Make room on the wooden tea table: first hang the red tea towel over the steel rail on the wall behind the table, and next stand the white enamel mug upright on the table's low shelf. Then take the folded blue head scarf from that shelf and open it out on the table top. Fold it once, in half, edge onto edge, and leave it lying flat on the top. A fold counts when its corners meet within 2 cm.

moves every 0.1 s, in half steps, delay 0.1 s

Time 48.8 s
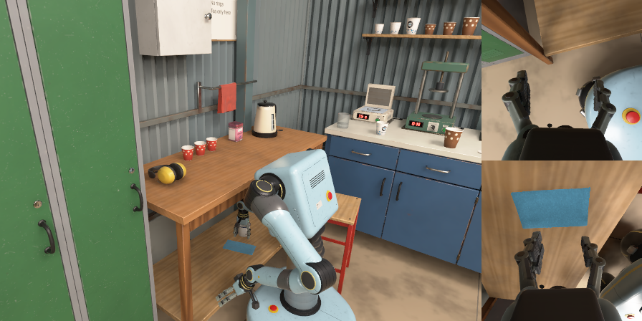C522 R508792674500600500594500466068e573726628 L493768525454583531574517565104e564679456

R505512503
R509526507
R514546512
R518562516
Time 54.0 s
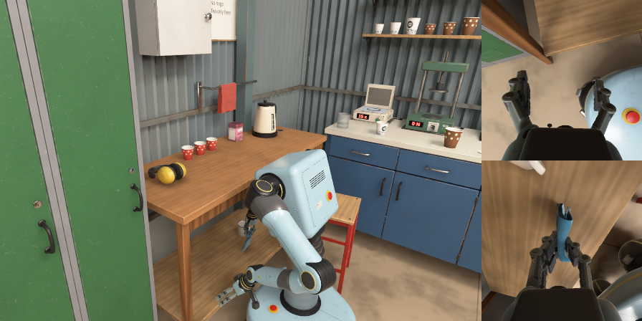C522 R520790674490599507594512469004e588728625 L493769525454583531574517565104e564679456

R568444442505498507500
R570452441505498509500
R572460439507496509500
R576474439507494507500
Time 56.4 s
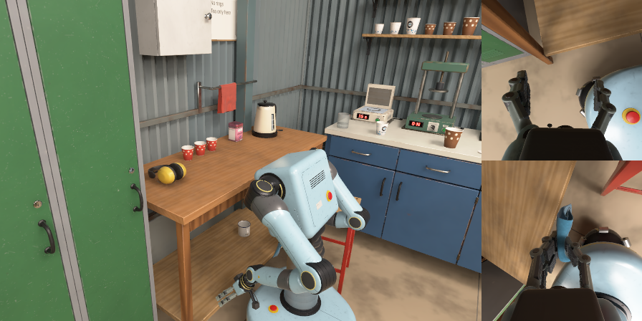C522 R564774638473594520594531483004e643701582 L493768525454583531574517565104e564679456

R498484500e502490502 L500486500e499488496
R500478500e502484500 L498478500502500502500e502484498
R500472500e500478500 L498472502e504480497
R500468500e500474500 L500468500e506478497
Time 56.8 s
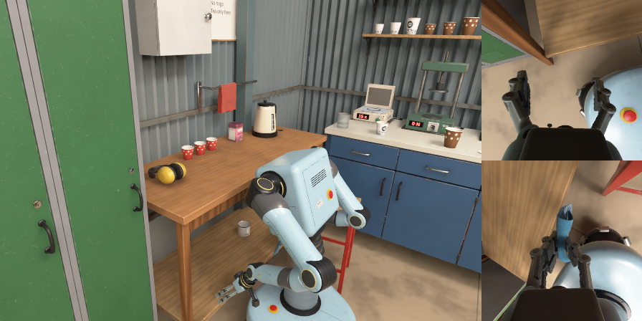C522 R564770639472594521593532483004e644699582 L493765525453582532574517565104e564677455

R500462500e502470500 L500462500e506472497
R500456500e502468500 L500456500e505468495
R500450500e504466497 L500450500e503466492
R500446500e504466497 L500446500e501464490
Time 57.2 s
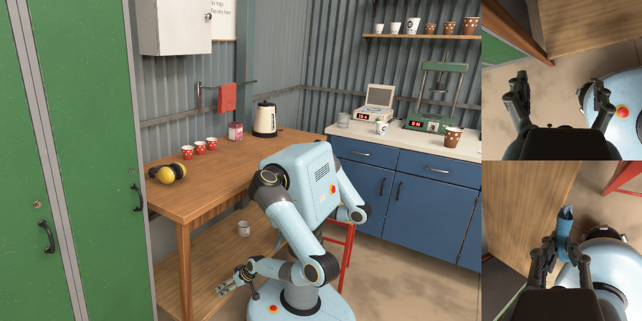C522 R564761639472594521593532483004e644693582 L493755525453582532574517565104e565671454

R500450500e504466497 L500450500e503466492
R500458500e502468500 L500458500e506470497
R500462500e502468500 L500462500e506472499
R500460500e502466498 L500460500e506470499
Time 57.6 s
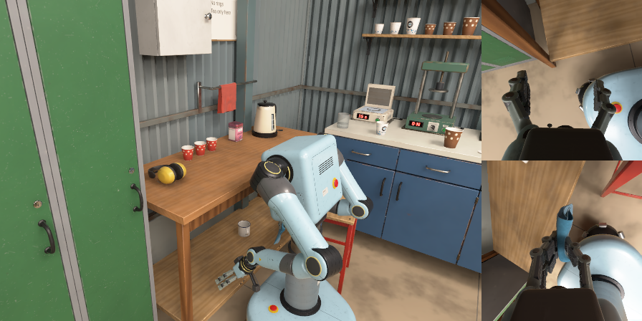C522 R564751639472594521593532483004e644686582 L493745525453582532574517565104e566663453

R500456500e502464498 L500454500e504466497
R500454500e502464498 L500454500e504466497
R500456500e502464500 L500456500e504468497
R500456500e502464500 L500456500e504468497
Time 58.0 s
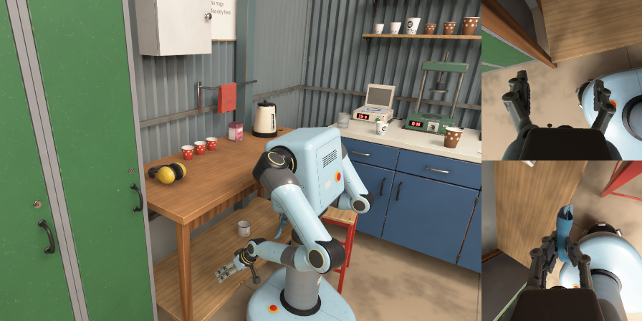C522 R564741639472594521593532483004e645678581 L493736525453582532574517565104e567656452

R500458500e502464500 L500458500e504468497
R500456500e502464498 L500456500e504468497
R500458500e502464498 L500458500e504468499
R500456500e502464500 L500456500e504466497
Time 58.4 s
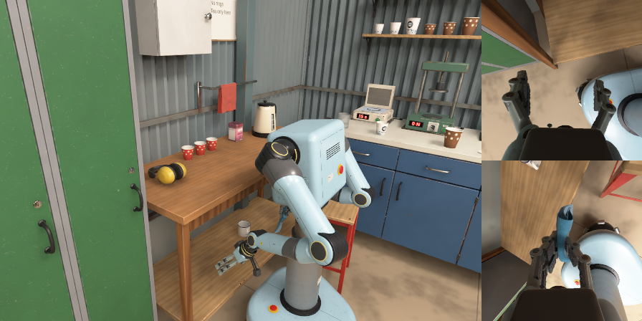C522 R564731639472594521593532483004e645670581 L493726525453582532574517565104e568648452

R500458500e502464500 L500458500e504466497
R500460500e502464500 L500460500e504468499
R500462500e502464498 L500462500e504468499
R500456500e502464498 L500456500e502466498
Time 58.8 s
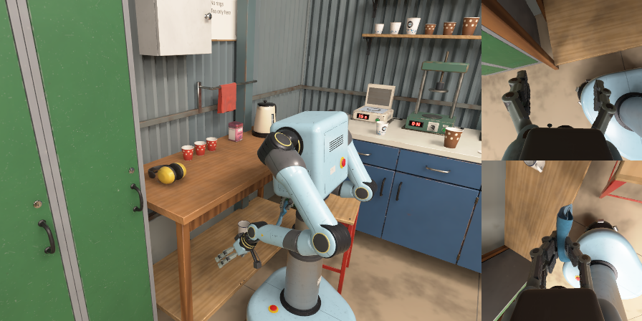C522 R564723639472594520593532483004e645662581 L493717525453582532574517565104e569641451

R500456500e502464500 L500456500e502466498
R500460500e502464500 L500460500e504466499
R500462500e502462500 L500462500e504466501
R500458500e502460498 L500458500e504464499
